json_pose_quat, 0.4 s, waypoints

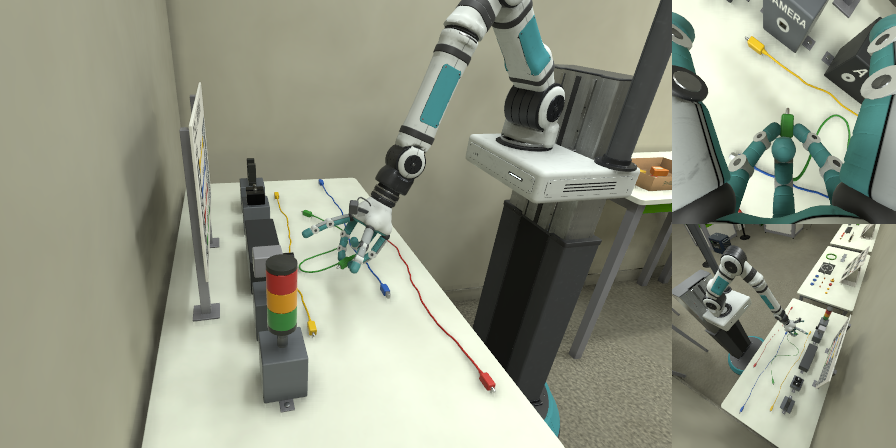R 593 187 95, 49 14 -86, -24 -93 -28, 89, tips 0 -119 127, 112 -36 129, 11 15 149, 12 -17 93, -10 -4 148. Base. Camera 838 958 597, -23 -86 -46, -97 24 5
{"arm": {"position": [0.593, 0.187, 0.095], "rotation": [0.110, -0.952, 0.151, -0.240], "gripper": 0.089, "thumb": [0.000, -0.119, 0.127], "index": [0.112, -0.036, 0.129], "middle": [0.011, 0.015, 0.149], "ring": [0.012, -0.017, 0.093], "little": [-0.010, -0.004, 0.148]}, "base": [0.000, 0.000, 0.000]}

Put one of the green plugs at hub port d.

{"arm": {"position": [0.641, 0.051, 0.081], "rotation": [0.160, -0.865, 0.352, -0.320], "gripper": 0.087, "thumb": [0.000, -0.118, 0.127], "index": [0.112, -0.036, 0.130], "middle": [0.008, 0.012, 0.148], "ring": [0.012, -0.017, 0.094], "little": [-0.007, -0.002, 0.146]}}
